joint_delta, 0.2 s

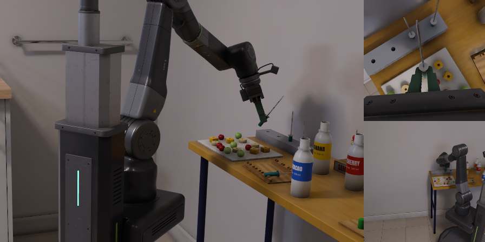R joints 17 22 97 -23 50 63, 474 -256 930, 12 -35 -93, -92 -39 3, 11. Torso joints 337. Base. Camera -1405 -838 1352, 88 41 -22, 43 -90 4

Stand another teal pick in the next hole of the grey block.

R473536500374456639496 B500500500
